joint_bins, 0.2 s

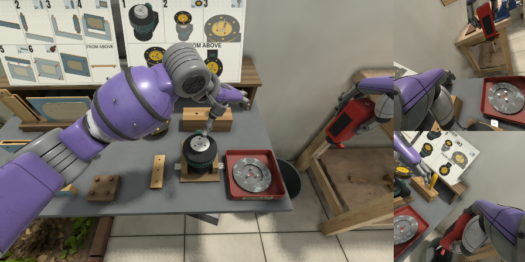R joints 97 94 -74 125 79 -57 22, 415 -348 267, 0 0 -100, 98 21 0, 35, tips 16 21 124, 22 71 125, 5 72 125, -12 64 121. L joints 74 17 -56 106 47 -79 19, 471 -78 202, 1 -3 -100, -63 77 -3, 96, tips 15 30 112, 22 -123 113, 4 -124 114, -13 -124 110. Torso joints 477. Base. Head 0 50. Camera 140 0 562, 64 0 -77, 0 -100 0

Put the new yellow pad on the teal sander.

128 128 128 128 128 128 128 54 128 128 128 128 128 128 128 128 128 128 128 128 128 145 139 121 144 135 108 255 128 128 128 128 128 128 128 128 128 128 128 128 128 128 128 128 128 128
